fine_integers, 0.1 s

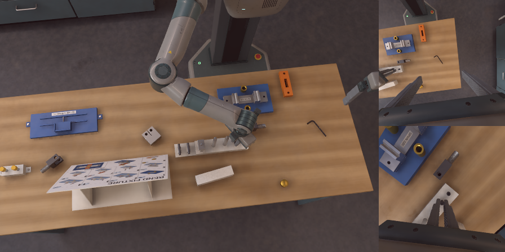R 655 -161 51, 0 0 -100, 86 51 0, 12. L 644 249 376, 0 0 -100, 0 100 0, 128. Base. Camera 1017 -410 1413, -32 4 -95, 12 99 0
65458,-16109,5080,-15468,-27324,-42,1209,64423,24919,37623,-7,-31391,-7,12800,0,0,0

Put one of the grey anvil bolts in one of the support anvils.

65474,-16075,6570,-15468,-27314,-26,46,64433,24943,37611,-7,-31388,3,12800,-5,-9,-4
